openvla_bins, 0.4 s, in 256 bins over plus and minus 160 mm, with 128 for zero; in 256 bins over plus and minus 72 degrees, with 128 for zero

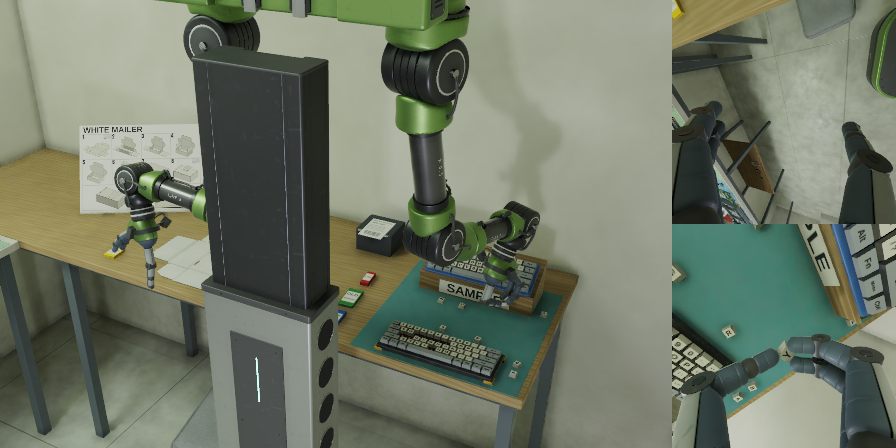R 422 203 1856, 17 82 55, 82 -43 38, 9, tips 0 -13 129, 12 12 130, -12 13 131. L -513 102 1865, -33 76 55, 67 60 -44, 126, tips 0 75 145, 12 -74 147, -12 -74 147. Base. Camera 1933, 0 -89 -47

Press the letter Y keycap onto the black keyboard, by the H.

97 133 118 125 162 158 0 128 128 128 128 129 129 128 128 128 128 128 128 128 128 128 255 128 128 128 128 128 128 128 128 128 128 128 128
